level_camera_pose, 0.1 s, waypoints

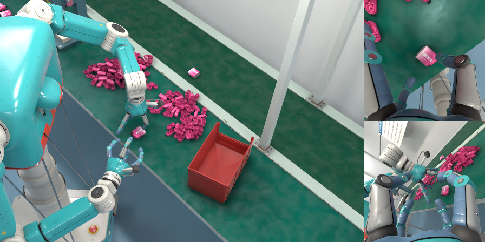R -139 1211 880, 32 0 95, -16 98 6, 65, tips 0 -39 123, 39 0 123, 0 39 123, -39 0 123. L -125 1305 1067, 0 100 0, 68 0 -74, 55, tips 0 35 123, 96 0 108, 0 -34 123, -94 0 111. Camera 1376, 3 77 63, 100 -3 0
R465803470532500595484598506065t500500500i500500500m500500500r500500500 L469826517500600500568500426055t500500500i500500500m500500500r500500500

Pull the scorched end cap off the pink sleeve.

R465803470532500595484599506066i501500500m500501500r499500500 L469828517501600500567500426055t500499500i499500501m500501500r498500498
